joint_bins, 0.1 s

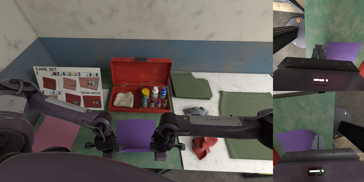R joints 71 18 -113 108 -67 -26 73, 292 -38 68, 0 0 -100, -97 -26 0, 2. L joints 57 55 -109 126 -60 -42 79, 223 182 61, 0 0 -100, 96 26 1, 3. Torso joints 854. Base. Head 17 52. Camera 127 23 758, 59 18 -79, 30 -96 0

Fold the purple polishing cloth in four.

132 128 132 128 123 134 128 0 133 130 132 130 121 134 131 11 128 128 128 128 128 128
